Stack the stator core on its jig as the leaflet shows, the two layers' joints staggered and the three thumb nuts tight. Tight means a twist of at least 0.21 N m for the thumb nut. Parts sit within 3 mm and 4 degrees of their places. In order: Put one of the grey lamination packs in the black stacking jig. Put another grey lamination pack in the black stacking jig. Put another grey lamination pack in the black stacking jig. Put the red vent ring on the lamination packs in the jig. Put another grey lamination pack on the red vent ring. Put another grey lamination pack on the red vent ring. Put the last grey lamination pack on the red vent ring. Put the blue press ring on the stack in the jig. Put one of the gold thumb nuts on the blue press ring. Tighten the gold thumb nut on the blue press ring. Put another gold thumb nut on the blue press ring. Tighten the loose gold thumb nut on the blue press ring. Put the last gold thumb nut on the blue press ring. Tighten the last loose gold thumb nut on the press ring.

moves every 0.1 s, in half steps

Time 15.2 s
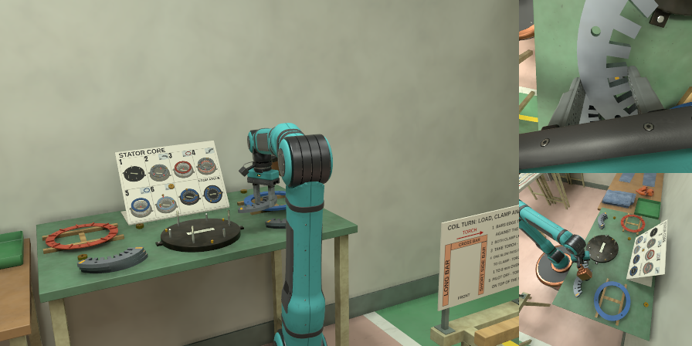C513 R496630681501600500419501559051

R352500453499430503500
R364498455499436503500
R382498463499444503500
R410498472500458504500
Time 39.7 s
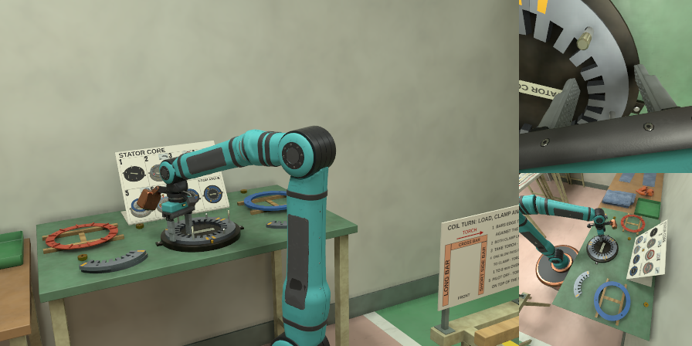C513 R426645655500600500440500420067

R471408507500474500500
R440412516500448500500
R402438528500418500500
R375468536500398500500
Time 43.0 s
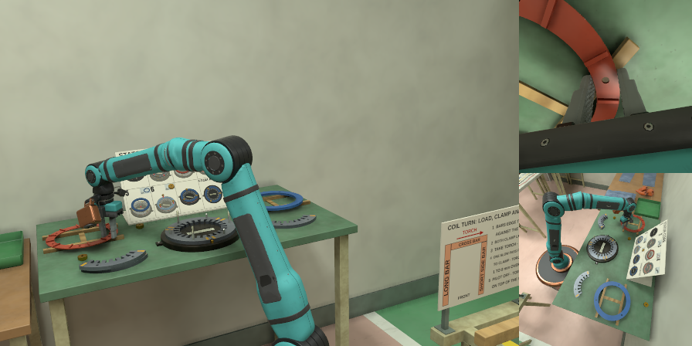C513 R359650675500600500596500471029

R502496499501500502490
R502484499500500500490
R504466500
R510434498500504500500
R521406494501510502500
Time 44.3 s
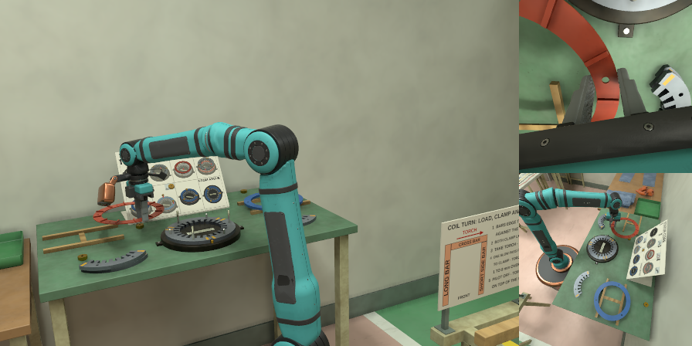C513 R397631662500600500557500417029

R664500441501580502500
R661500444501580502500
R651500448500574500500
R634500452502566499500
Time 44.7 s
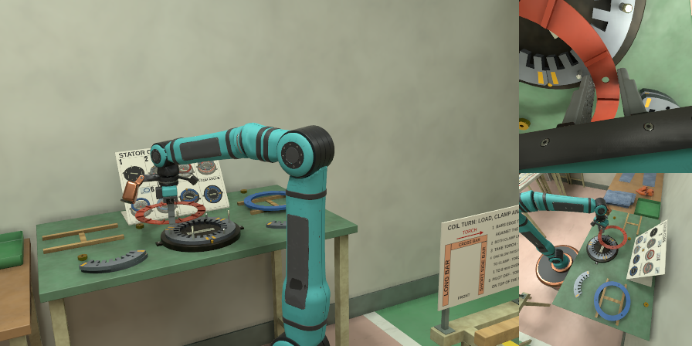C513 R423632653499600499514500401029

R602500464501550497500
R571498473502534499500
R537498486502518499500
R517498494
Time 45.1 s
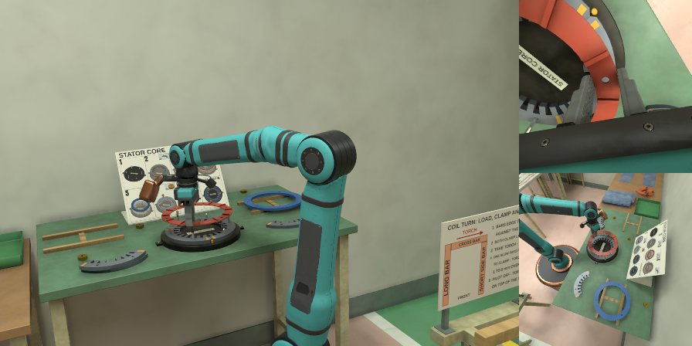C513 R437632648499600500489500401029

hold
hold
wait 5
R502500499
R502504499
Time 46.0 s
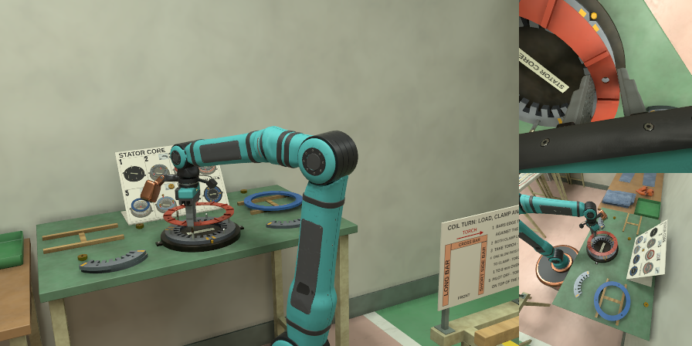C513 R438632648500600500489500401029

R502508499
R501508497
R502508499500502500500
R502506499
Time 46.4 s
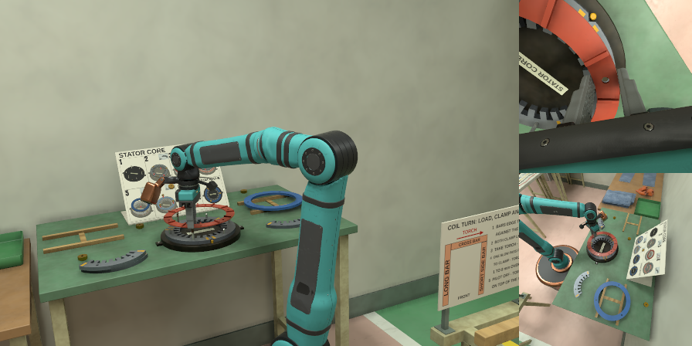C513 R438634648500600500488500401029

R502512499
R502516499
R501522497
R501520497
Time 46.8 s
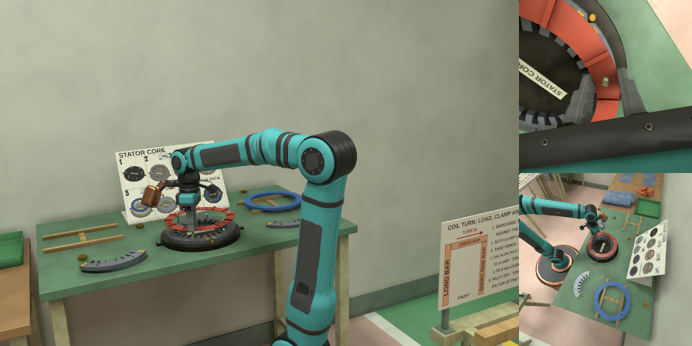C513 R438637648500600500488500401029

R500516496
R502510495
R504504499
R504500500
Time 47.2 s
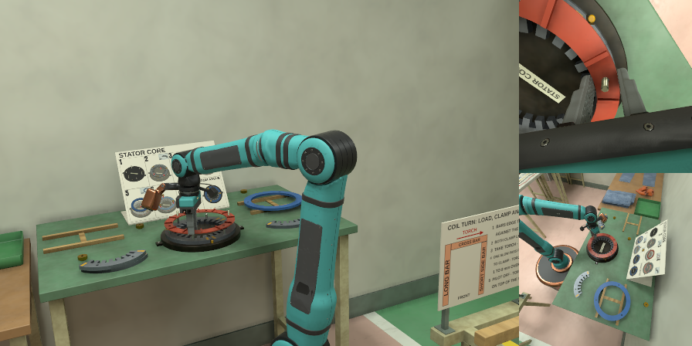C513 R438639648500600500488500401029

R501498502
R497498503500500500500
R497500499
R500500496502500499500
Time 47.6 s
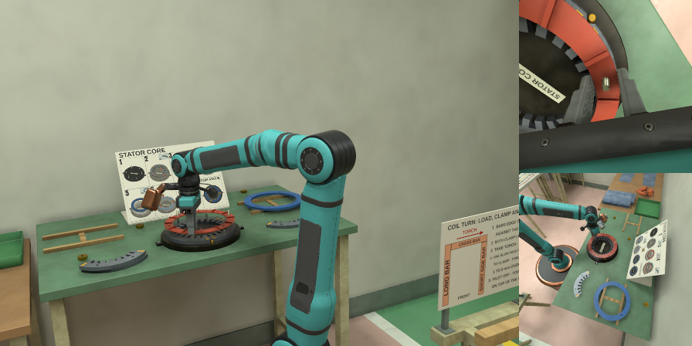C513 R438639648500600499488499401029

R502502495
R501504497
R502508499
R502510499
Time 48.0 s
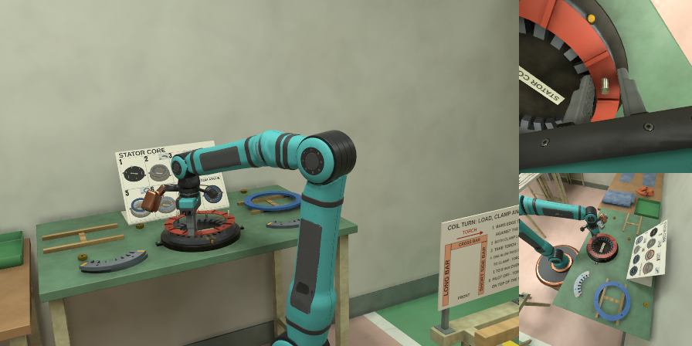C513 R438641648500600500488500401029

hold
hold
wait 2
R502504499
R502510499
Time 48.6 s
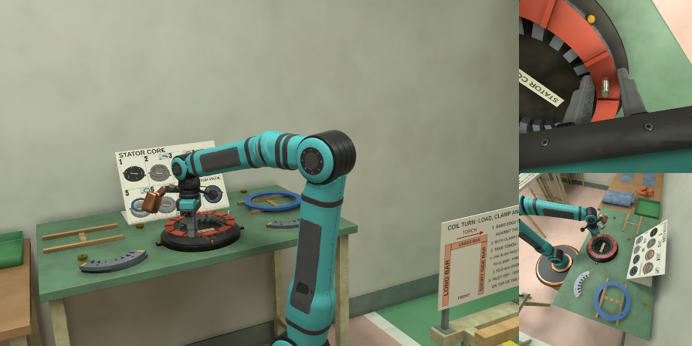C513 R438642648500600500488500401029

R502514499
R500514500
R500514500
R500512500
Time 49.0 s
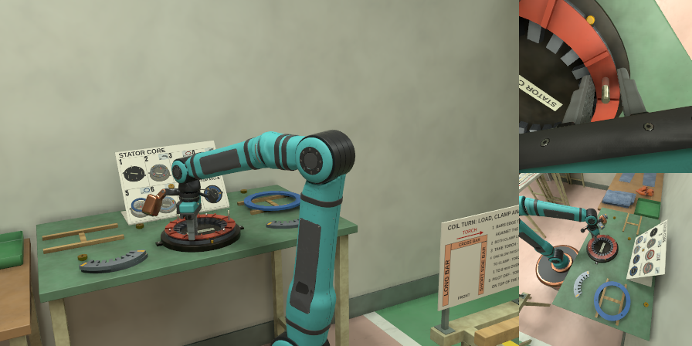C513 R438644648500600500488500401029

hold
hold
R501498497
hold
hold
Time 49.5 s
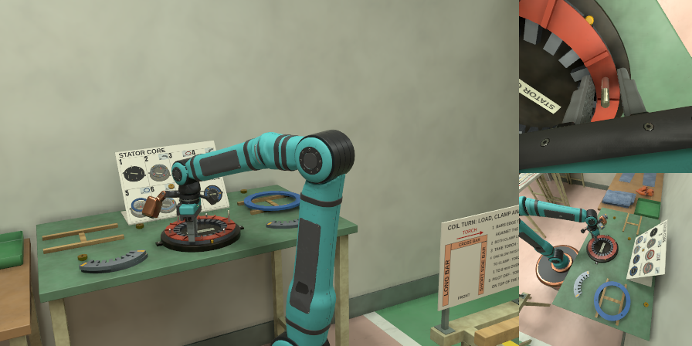C513 R438645648500600500488500401029

R502498499500500500520
hold
hold
hold
R502490499
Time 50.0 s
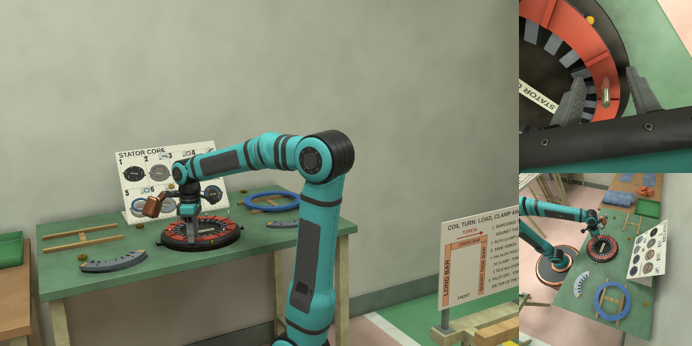C513 R438645648500600500488500401049

R501478497
R499454496500498500500
R492426495
R469416480500490500521
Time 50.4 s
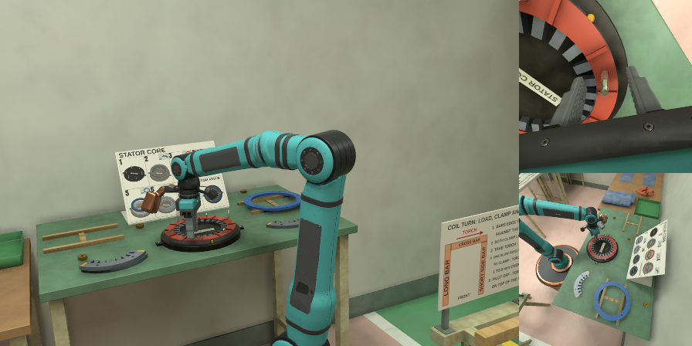C513 R437640647500600500489500401049

R432426461500480500500
R398450440500468500500
R375474427500460500500
R363490419500456500500
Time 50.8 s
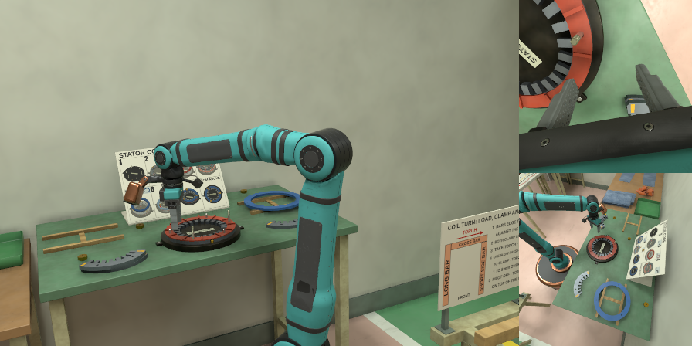C513 R423630640500600500503500400070

R360498416498456501500
R360510416498456501500
R360522418498456501500
R369534423499458503500
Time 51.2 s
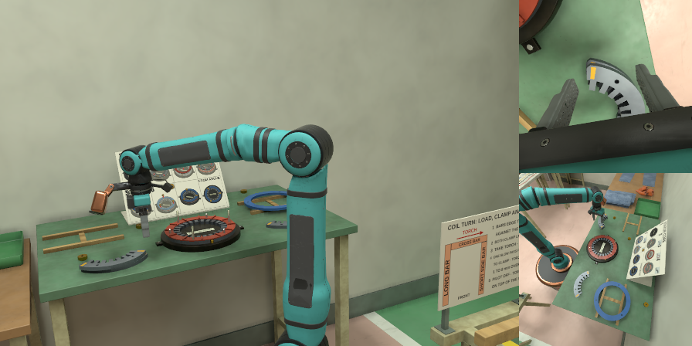C513 R400631627501600500528500404070

R382542431499464503500
R409542444499472503500
R434534461498480501500
R461520476498488501500
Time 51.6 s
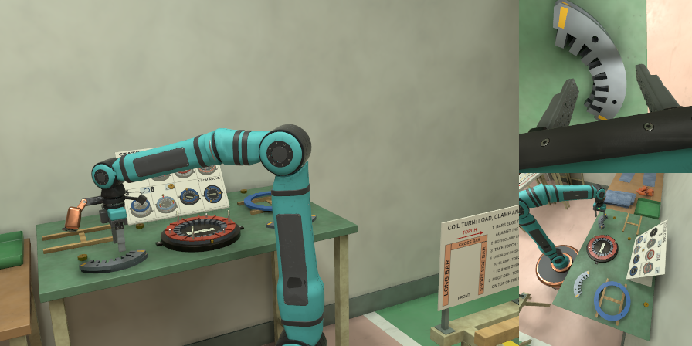C513 R383637617501600500545500411070

R481510488
hold
R501500497
hold
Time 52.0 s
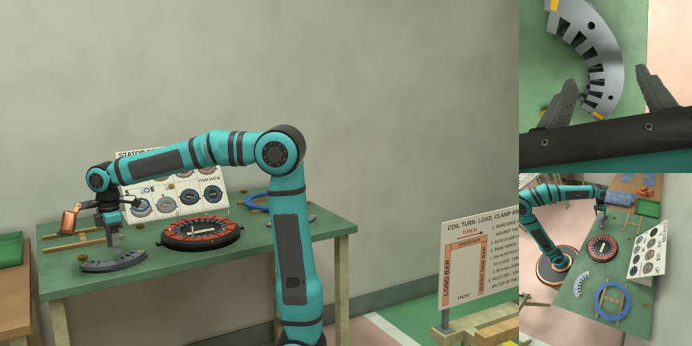C513 R381639615500600500547500412070

hold
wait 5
R503506501
R503518501
R503540501
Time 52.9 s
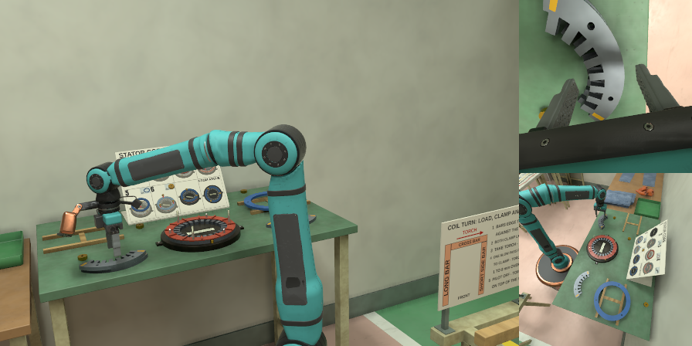C513 R381640615500600500547500412070

R503554501
R504554499
R504542499
R504522499
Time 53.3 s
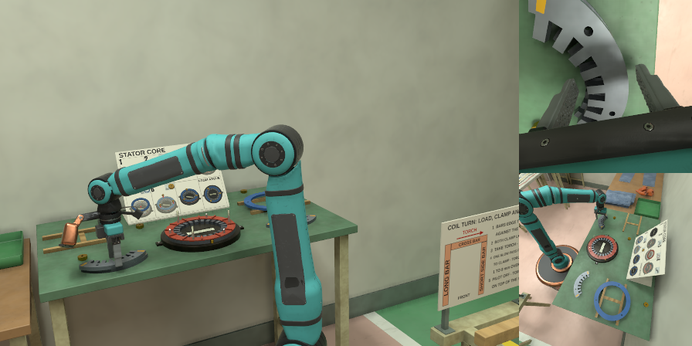C513 R381649615500600500547499412070

hold
hold
hold
R502498499501498502460
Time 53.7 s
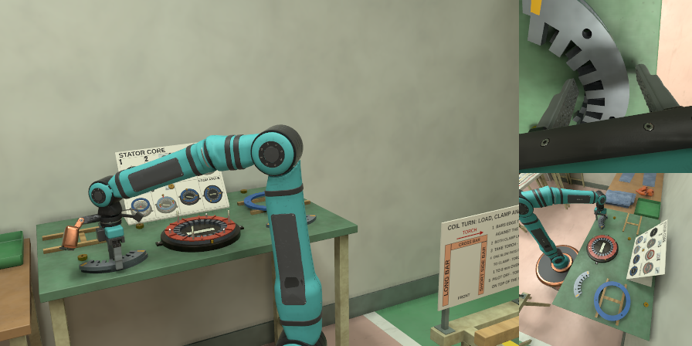C513 R381650615500600500547500412070

R502498499501498502460
R502496499500500500460
R502496499500500500490
R502494499500500500490
R502484499500500500490
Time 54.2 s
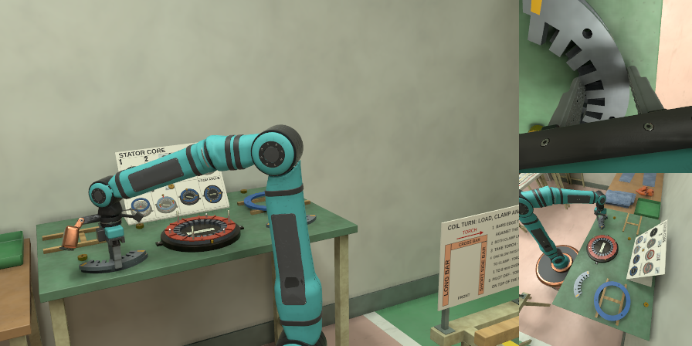C513 R381650615500600500548500412051

R502470499
R503438503500502500500
R507410508501508502500
R519390529501530502500
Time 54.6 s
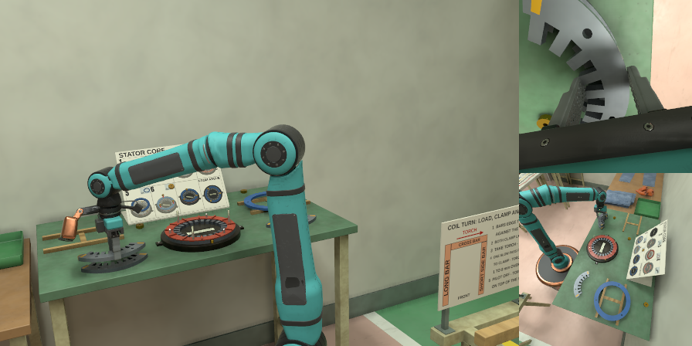C513 R381641616500600499545499411051

R532394552501554502500
R548422578502580499500
R558456598502596499500
R564480608502606499500
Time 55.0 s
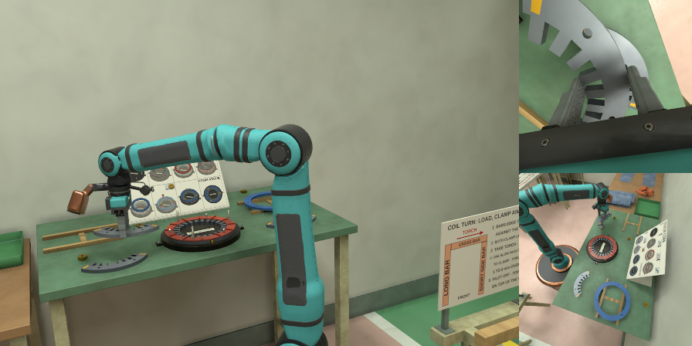C513 R388630629500600499501499400051

R565492612502610499500
R568496613502612499500
R568498613502612499500
R569498615504612499500
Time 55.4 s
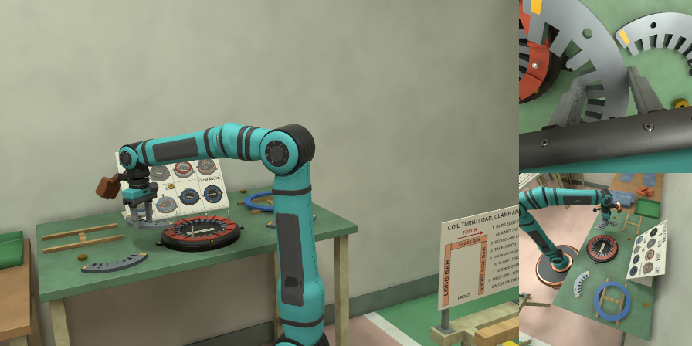C513 R399630647500600499441499419051

R568498613504612499500
R568498613504614499500
R567498611502612499500
R562498603502602499500
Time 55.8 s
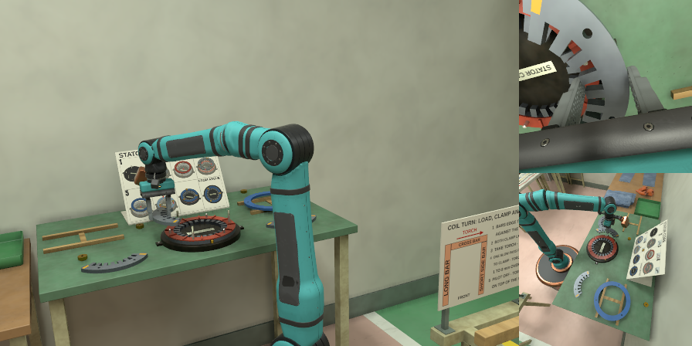C513 R410631666499600499404499472051

R555498590501588497500
R540496568501566497500
R528496547501546497500
R516496526
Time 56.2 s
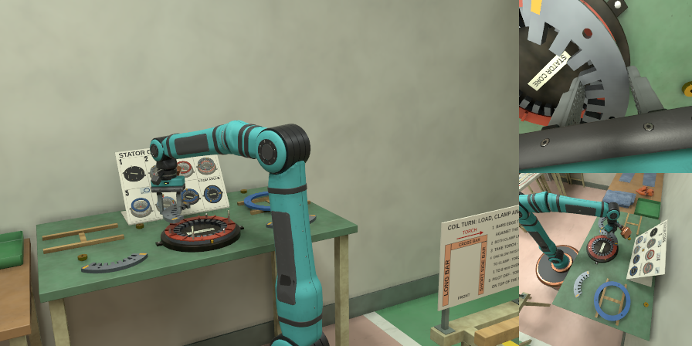C513 R416631677500600500400500509051

R508496510502512499500
hold
hold
hold
R502496499
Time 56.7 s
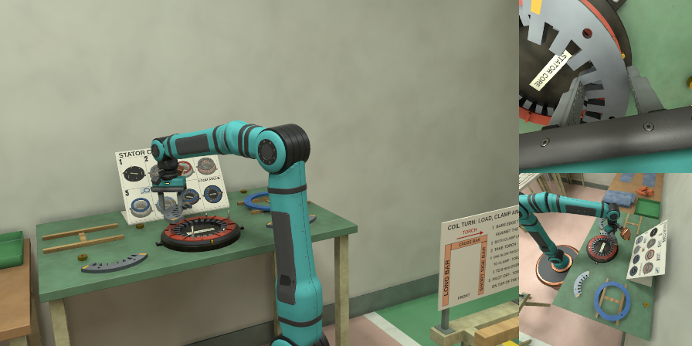C513 R416632678500600500401500512051

R502500499
R502504499499500498500
R502508499499500496500
R502512499498500494500
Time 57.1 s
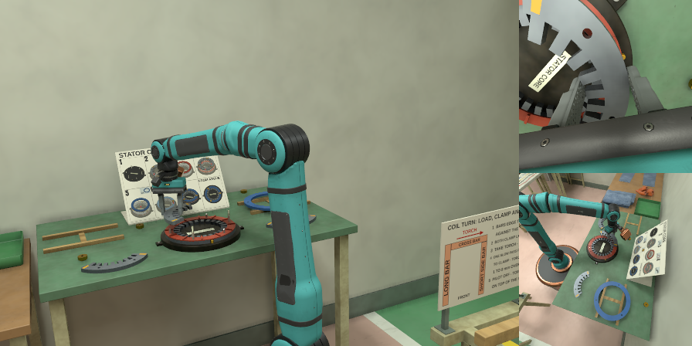C513 R416633678501600500401500512051

R501516497497500493500
R501516497
R501516497
R501514497
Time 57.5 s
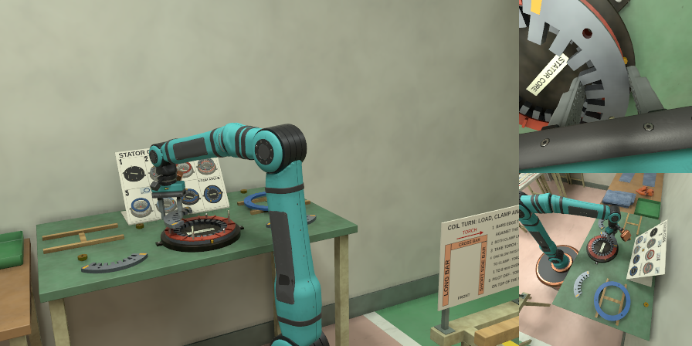C513 R416637678503600499401504512051

R502512499
R502510499501500502500
R503510501503500503500
R504510499504500505500
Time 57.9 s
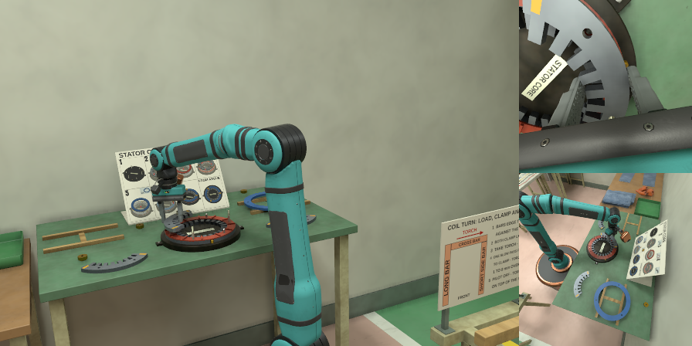C513 R416640678503600499401503512051

R504512499502500506500
R504510499
R504508499
hold
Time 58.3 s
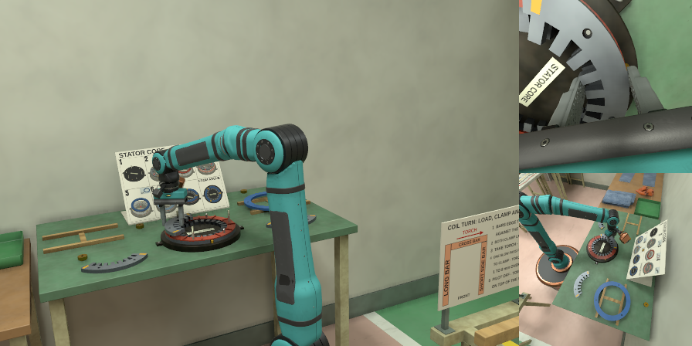C513 R416643678500600500401500512051

R502496499
hold
hold
R502498499500500500519
hold
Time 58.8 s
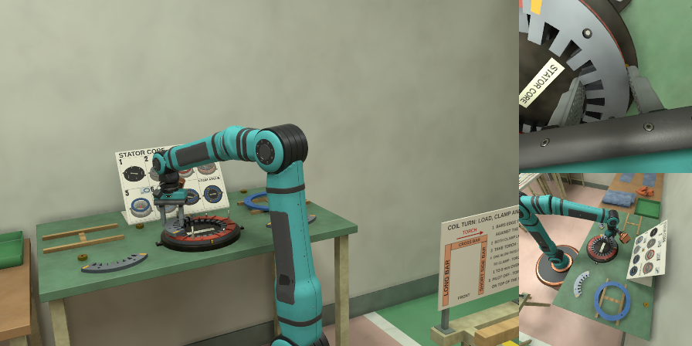C513 R416643678500600500401500512062

hold
hold
R502492499
R502478499
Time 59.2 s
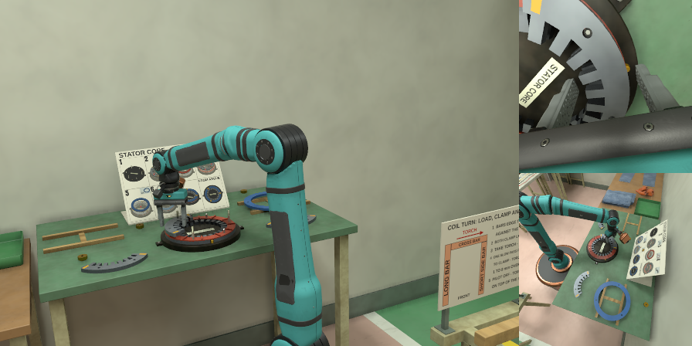C513 R416643678500600500401500512070

R497454493500502500500
R490426480500508500500
R475420450500522500500
R453438413500540500500
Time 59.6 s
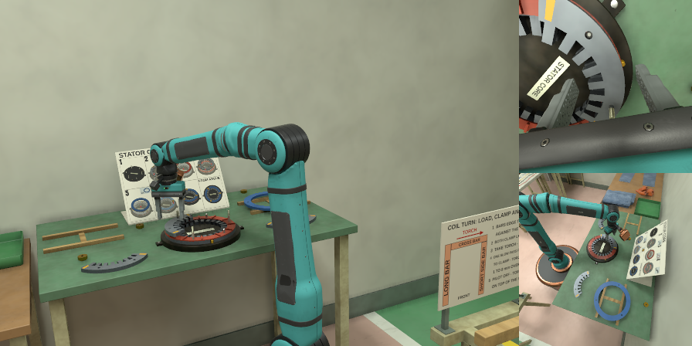C513 R415634675500600500401500516070

R434466380500554500500
R422484360500564500500
R419494353500566500500
R418500349498568501500
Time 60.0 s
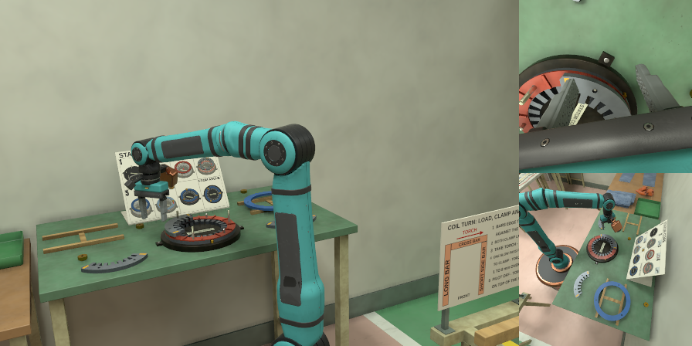C513 R403629655500600501412500548070

R417514352498568501500
R420530355498566501500
R425546363498562501500
R433556378498554501500
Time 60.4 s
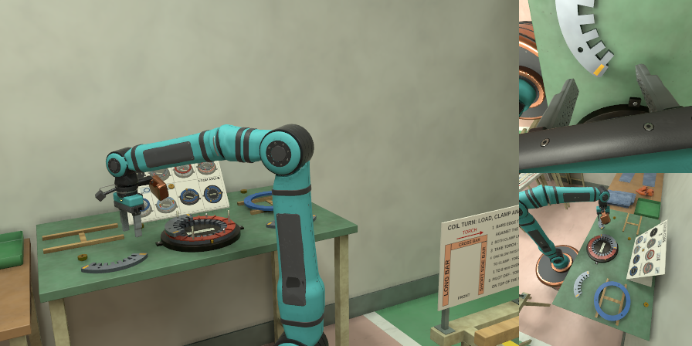C513 R390633631500600501436500577070

R446554403498544501500
R463544430498532501500
R478526457498520501500
hold
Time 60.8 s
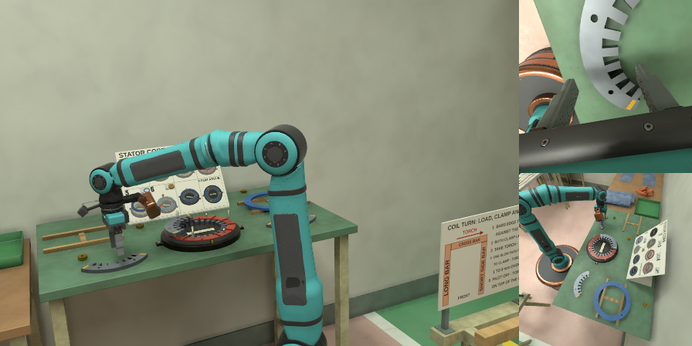C513 R382641618501600501454500589070

R496504491
hold
hold
hold
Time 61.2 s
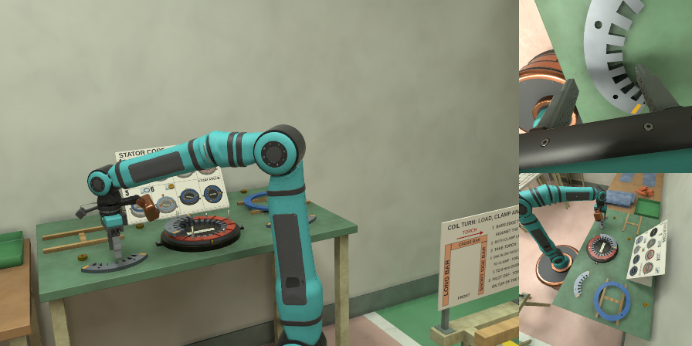C513 R381642616501600500456500590070

R504508500
R504520500
R502540499
R500554500
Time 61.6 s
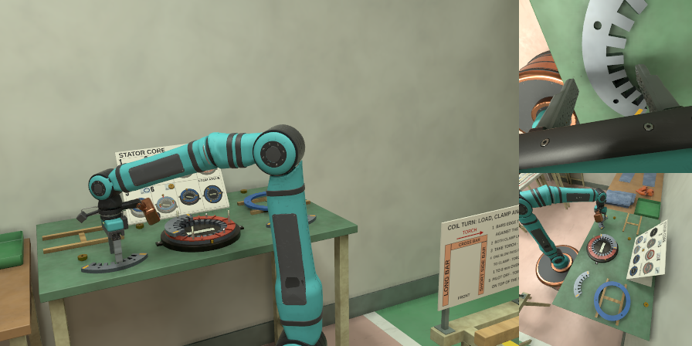C513 R381646617501600500455500590070

R502552499
R502542499
R504522499
hold
